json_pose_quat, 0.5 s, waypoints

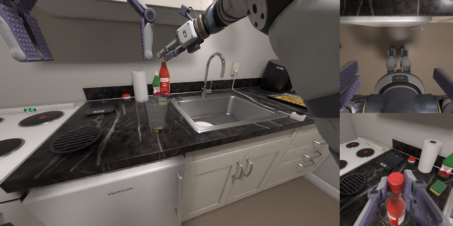R 578 -143 341, 68 59 -43, 65 -76 0, 26. L 280 21 326, 0 0 -100, 0 -100 0, 120. Camera 89 -26 331, 86 -25 -44, -28 -96 0
{"right": {"position": [0.578, -0.143, 0.341], "rotation": [0.185, -0.795, -0.292, -0.498], "gripper": 0.026}, "left": {"position": [0.280, 0.021, 0.326], "rotation": [0.000, 1.000, 0.000, 0.001], "gripper": 0.120}}

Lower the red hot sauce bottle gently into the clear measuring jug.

{"right": {"position": [0.611, -0.105, 0.341], "rotation": [0.186, -0.792, -0.290, -0.505], "gripper": 0.000}, "left": {"rotation": [0.001, 1.000, 0.000, 0.001]}}
